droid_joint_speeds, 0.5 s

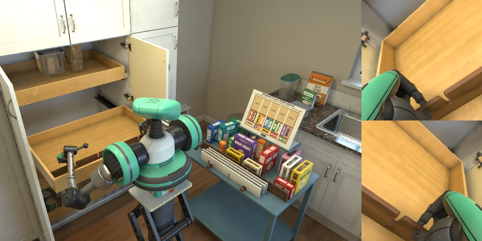R joints 24 41 -18 95 32 -65 19, 559 -317 970, 6 -1 -100, 100 -1 6, 0, tips 16 38 124, 16 55 125, 6 45 63, -10 43 56, -22 42 51. L joints 28 35 -26 95 25 -68 26, 569 243 970, 6 1 -100, -100 0 -6, 0, tips 16 -38 124, 17 -55 125, 6 -45 63, -10 -43 56, -22 -42 51. Torso joints 378. Base. Camera -920 740 2153, 62 -60 -50, -68 -73 4

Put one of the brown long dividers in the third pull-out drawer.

[-0.01, 0.00, 0.00, 0.01, 0.00, 0.00, 0.00, 0.90, -0.001, -0.032, 0.003, -0.005, 0.031, 0.004, 0.000, 0.000, 0.004, 0.000, -0.003, 0.003, 0.000, 0.000, 0.000, -0.01, 0.01, 0.00, 0.02, 0.00, 0.00, 0.01, 0.90, -0.002, 0.031, 0.004, -0.004, -0.031, 0.005, 0.000, 0.000, 0.003, 0.000, 0.002, 0.004, 0.000, 0.002, 0.004, 0.000, 0.000, 0.000, 0.000]
